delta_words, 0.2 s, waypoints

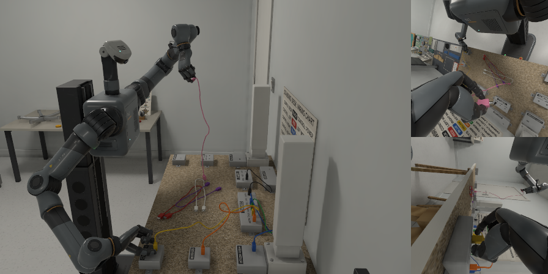R -189 754 962, 88 47 8, 7 -30 95, 11, tips 17 27 123, 25 66 125, 6 44 75, -13 40 66. L -63 264 1586, 51 80 30, 28 -49 83, 1, tips 16 -34 123, 24 -58 125, 6 -45 63, -14 -43 56. Base. Camera 808, 0 34 94, 100 0 0

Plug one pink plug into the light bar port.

R close 1t500500500i500500500m500500500r500500500 L close 1t505481493i499518492m500500499r500500500 B500500500
